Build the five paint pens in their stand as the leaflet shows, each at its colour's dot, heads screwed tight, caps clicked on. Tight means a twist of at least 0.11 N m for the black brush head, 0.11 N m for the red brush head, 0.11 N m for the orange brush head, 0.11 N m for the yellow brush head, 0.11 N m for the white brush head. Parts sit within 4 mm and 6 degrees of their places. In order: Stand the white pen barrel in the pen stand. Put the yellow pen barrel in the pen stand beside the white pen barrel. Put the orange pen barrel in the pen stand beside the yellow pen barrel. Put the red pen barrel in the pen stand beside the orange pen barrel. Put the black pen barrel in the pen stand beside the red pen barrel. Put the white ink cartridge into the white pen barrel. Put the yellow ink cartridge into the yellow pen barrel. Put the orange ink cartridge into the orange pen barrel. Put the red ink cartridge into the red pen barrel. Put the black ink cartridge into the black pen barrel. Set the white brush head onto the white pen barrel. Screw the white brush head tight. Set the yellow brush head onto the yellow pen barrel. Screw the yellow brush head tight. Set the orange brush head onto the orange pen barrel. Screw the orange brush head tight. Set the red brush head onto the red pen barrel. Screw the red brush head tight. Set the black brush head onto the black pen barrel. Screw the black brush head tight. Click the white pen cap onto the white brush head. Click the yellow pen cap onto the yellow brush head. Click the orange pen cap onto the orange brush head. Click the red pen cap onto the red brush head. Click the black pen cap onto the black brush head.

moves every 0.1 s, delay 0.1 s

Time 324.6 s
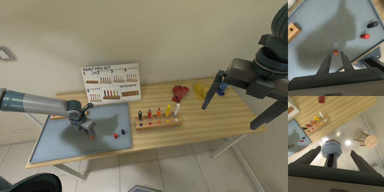C548 R569582305500600499586500450128e650534286 L420688337500600500593500464039e361566308

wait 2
L502499499
hold
L502499499
hold
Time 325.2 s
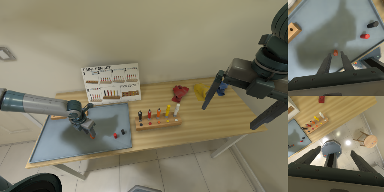C548 R569582305500600499586500450128e650534286 L420688337500600500593500464039e362566308

L501499499
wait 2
L499507499
L498515498e506505507
L498520498
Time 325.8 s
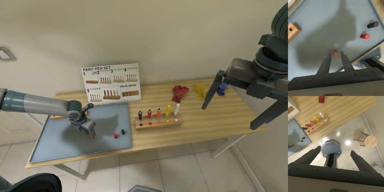C548 R569582305500600499586500450128e650533286 L420690337500600500593500464039e362566309

L499519498
L499513498
hold
L500502499
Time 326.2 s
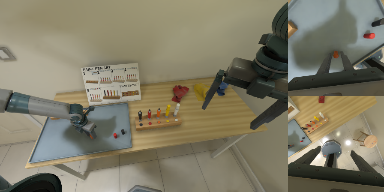C548 R569582305500600499586500450128e650533286 L419694337500600500593500464039e364568310

hold
hold
hold
L500499499500500500460
hold
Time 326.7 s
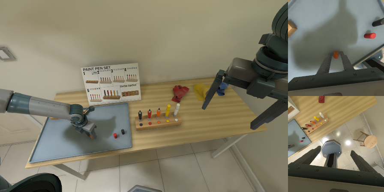C548 R569582305500600499586500450128e650533286 L419695337500600500593500464019e364569310

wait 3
L501499499
hold
hold
L501487500e495499494
L502474501e490496488
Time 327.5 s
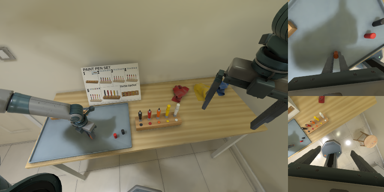C548 R569582305500600499586500450128e650533286 L419695337500600500593500464019e364569310

L512457502e490487491
L525446504
L541443509
L553446514
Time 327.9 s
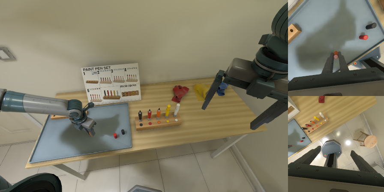C548 R569582305500600499586500450128e650534286 L424682338500600501593500464019e362565309

L565455517
L573462519
L578469520e556496554
L581471522e562494554
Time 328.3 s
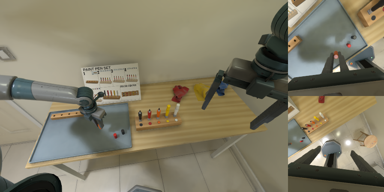C548 R569582305500600499586499450128e650534286 L444668344500600500593500464019e374563323

L579472522e564492550
L577472521
L577472519
L578472519
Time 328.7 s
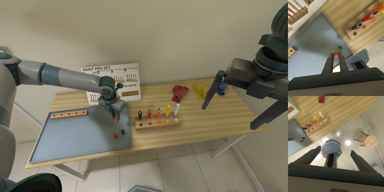C548 R569582304500600499586500450128e649533286 L469659352500600500593500464019e394560338

L579473521
L579473524501500499500
L579475524e576491524
L578478522
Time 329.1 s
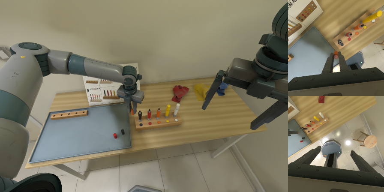C548 R569582304500600499586500450128e649533286 L496650360500600500593500464019e416558347

L577483519
L574489518
L563503515
L550518512
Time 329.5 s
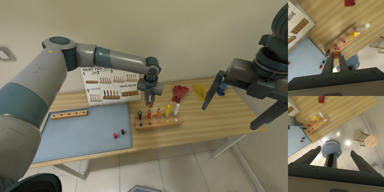C548 R569583304500600499586500450128e649533286 L517646366500600500593500464019e439557351

L531527508
L514528505e521519498
L503521502e511511499
Le504507499
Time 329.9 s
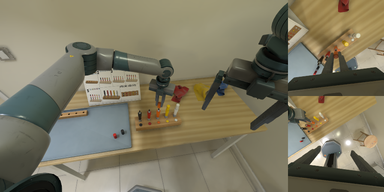C548 R569583304500600499586500450128e649533286 L528654369500600500593500464019e447563351

hold
hold
hold
hold
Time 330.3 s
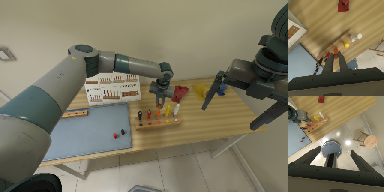C548 R569583304500600499586500450128e649534286 L528656369500600501593500464019e448564351

hold
hold
L497499499
L496499499
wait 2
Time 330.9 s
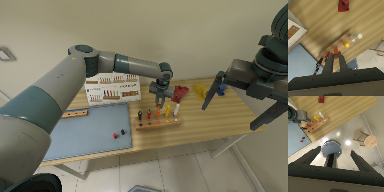C548 R569583304500600499586500450128e649534286 L527657369500600501593500464019e447564351

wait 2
L499500499
L500502499
L500505499
L499508499
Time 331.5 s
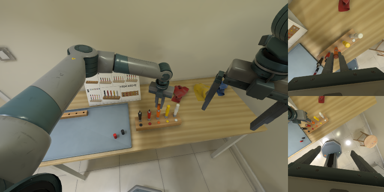C548 R569583304500600499586500450128e649534286 L527657369500600501593500464019e448564351

L498510499
L498511499500500500500
L499512499
L499513499
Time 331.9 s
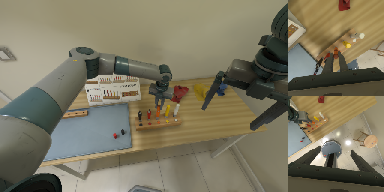C548 R569583304500600499586500450128e649534286 L527661369500600500593500464019e448567350

L499514499
L498513499
L498511498
L497509498
